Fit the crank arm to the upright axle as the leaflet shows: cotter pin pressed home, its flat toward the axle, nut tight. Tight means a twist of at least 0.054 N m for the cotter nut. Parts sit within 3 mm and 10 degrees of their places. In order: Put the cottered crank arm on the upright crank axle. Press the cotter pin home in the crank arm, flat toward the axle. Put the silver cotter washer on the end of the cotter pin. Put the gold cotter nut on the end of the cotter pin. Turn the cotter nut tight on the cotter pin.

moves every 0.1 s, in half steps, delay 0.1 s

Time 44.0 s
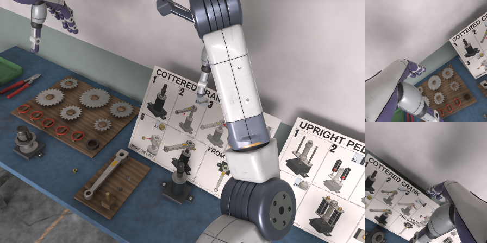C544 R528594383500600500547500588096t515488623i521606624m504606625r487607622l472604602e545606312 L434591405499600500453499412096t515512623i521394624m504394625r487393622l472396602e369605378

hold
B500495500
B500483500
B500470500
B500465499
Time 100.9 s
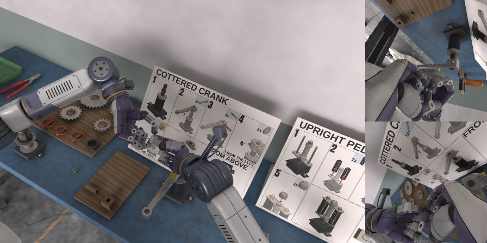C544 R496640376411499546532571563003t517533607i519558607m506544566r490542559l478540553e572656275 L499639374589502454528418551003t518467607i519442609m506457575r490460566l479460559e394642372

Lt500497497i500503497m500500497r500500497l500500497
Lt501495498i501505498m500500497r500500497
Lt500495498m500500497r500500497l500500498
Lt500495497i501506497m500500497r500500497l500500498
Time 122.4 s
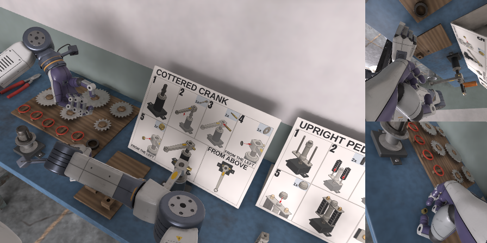C544 R436694383500600500483500599010t517529607i518565608m507543574r490540566l479539560e515642320 L455634398589499454515406530013t517473606i517433607m507457574r490460566l478460559e367635365

R500510500
R500506500
hold
R500502500
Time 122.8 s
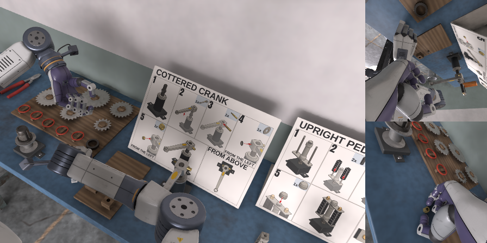C544 R436696383500600499481501598010t517529607i518565608m507543574r490540566l479539560e516643320 L455634398589499454515406530013t517473606i517433607m507457574r490460566l478460559e367635365

Rt500505500i500495501
hold
Ri500495500
Ri501495500
Rt500501500i500495500
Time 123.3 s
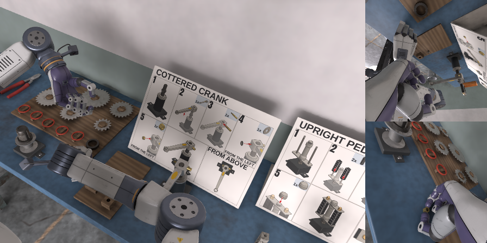C544 R436696383500600499481501598003t517534607i518560608m507543574r490540566l479539560e516643320 L455634398589499454515406530013t517473606i517433607m507457574r490460566l478460559e367635365

Rt500502500i500495500
Rt500499499i500499499
Rt501502498i501498498m500500499r500500499l500500498
Rt501504497i501496497m500500497r500500497l501500497
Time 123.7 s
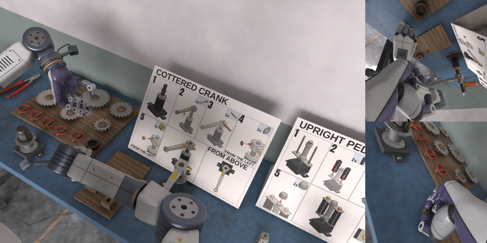C544 R436696383500600499481501598002t517533607i518557608m507543574r490540566l479539560e516643320 L455634398589499454515406530013t517473606i517433607m507457574r490460566l478460559e367635365

Rt501505497
Rt501505498i501495498m500500497r500500497l501501497
Rm500500497r500500497
Ri501494498m500500497l500500498
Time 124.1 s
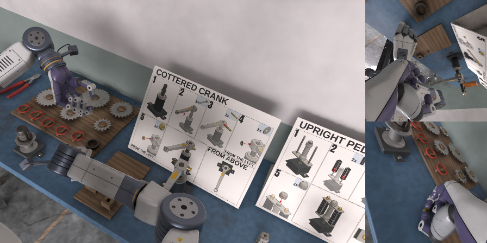C544 R436696383500600499481501598000t518535605i519557607m507543570r490540562l479539556e516643320 L455634398589499454515406530013t517473606i517433607m507457574r490460566l478460559e367635365

Rt500505498m500500497r500500497l500500498
Rt500506498m500500497l500500498
R500500500
R500494500m500500497r500501498l500501498
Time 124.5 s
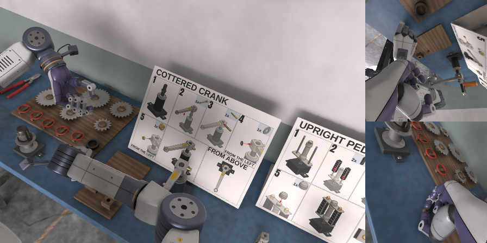C544 R436696383500600499481501598000t518535606i519557607m507543566r490540559l479540553e516643320 L455634398589499454515406530013t517473606i517433607m507457574r490460566l478460559e367635365

R500486500
R500480500
R500476500m500501499r500501499l500501499
R500460500
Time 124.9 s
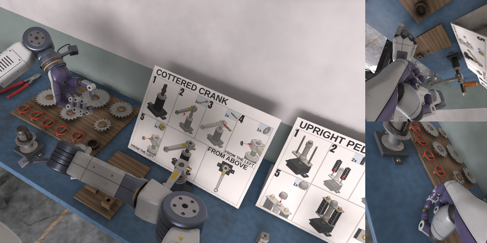C544 R436693383500600499481501598000t517535606i519557608m507543564r490541557l478541552e516642320 L455634398589499454515406530013t517473606i517433607m507457574r490460566l478460559e367635365

R504446499501502502500
R517438493499506509500m500501499r499501499
R530438488496512517500e546476497
R544438487492518524500e566462493
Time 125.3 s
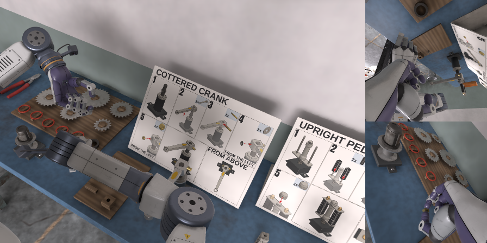C544 R438682382495600499484500599001t517535606i519557608m507545563r490542556l478541551e519638321 L455634398589499454515406530013t517473606i517433607m507457574r490460566l478460559e367635365

R552438484492520529500e578450491
R554440483491520532500e581450483
R553438481491520532500e577464476
R552438479491522532500e573484471
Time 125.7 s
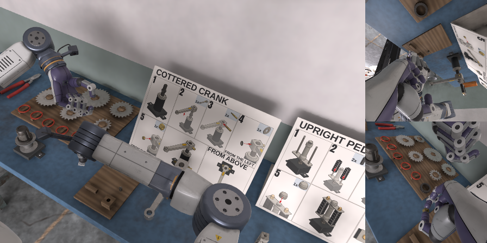C544 R448668378474596496498504600001t517535606i519557608m507545562r490542556l478542551e534629318 L455634398589499454515406531013t517473606i517433607m507457574r490460566l478460559e367635365

R554440479491522532500
R557440482491520532500
R557440482491520532500
R552444479490520530500
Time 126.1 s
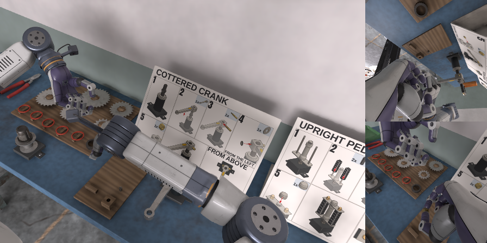C544 R459655374452587496512511599001t517535606i519557608m507545562r490542556l478542551e549628311 L455634398589499454515406531013t517473606i517433607m507457574r490460566l478460559e367636366

R550444480490522530500
R550450485491522532500
R549458489491520532500
R546468492491520532500
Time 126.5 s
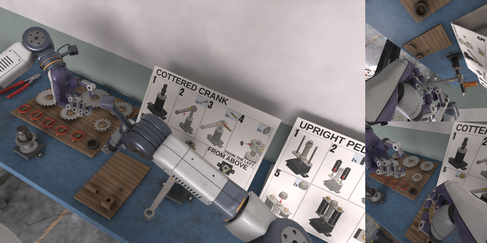C544 R469643370433574501524521595001t517535606i519557608m507545562r490542556l478542551e560630303 L455634398589499454515406530013t517473606i517433607m507457574r490460566l478460559e367636366

R540478497492520529500
R534490499492520529500
R530498505492520529500e522526468
R529504508492520529500
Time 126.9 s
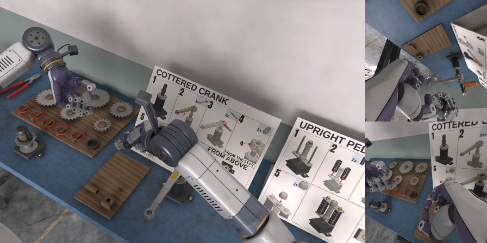C544 R477639370419558508532533589001t517535606i519557608m507545562r490542556l478542551e567635295 L455634398589499454515406530013t517473606i517433607m507457574r490460566l478460559e367636366

R529504508493520531500 L512502493498500501500i500501500
R528506506493520531500 L548506475491500506500
R529506508492520529500 L582508457484500508500
R532506509492520529500 L598510448482500509500
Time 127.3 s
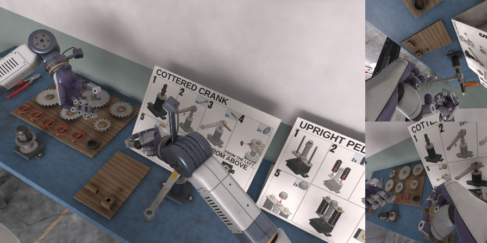C544 R483639372410539518536545582001t517535606i519557608m507545562r490542556l478542551e570642289 L461634394589499454517408534013t517473606i517434607m507457574r490460566l478460559e369636366

R530504510495520530500 L598510448482500509500
R526504507493522531500 L597508447482500509500
R524506508492522529500 L592508449484500508500
R526506507492520529500 L576508459486500508500
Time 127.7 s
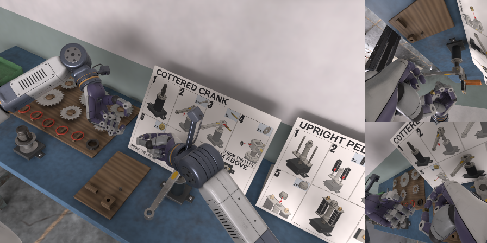C544 R489639374407521530537558573001t517535606i519557608m507545562r490542556l478542551e572649283 L482636383589499454524414546013t517473606i517434607m507457574r490460566l478460559e381639370

R529504508492520529500 L557508469491500504500
R526504507492520529500t502505498i501493496 L537504479
R521504505495518526500 L526504483498500501500
R512502502498510516500 L522502489
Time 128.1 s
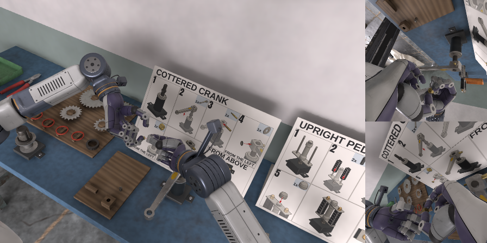C544 R495640376410503543533569564001t518535606i519556608m507545562r490542556l478542551e572655278 L493638377589499454526418551013t517473606i517434607m507457574r490460566l478460559e390642372

R505500502 L520502492
hold
L502500499
hold
